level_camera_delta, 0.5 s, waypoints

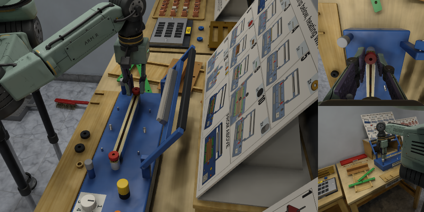R -86 546 741, 0 100 -1, 99 0 -15, 22. Base. Camera 660, -2 64 77, 100 4 0

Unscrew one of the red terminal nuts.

R500500499500412501478 B500501500
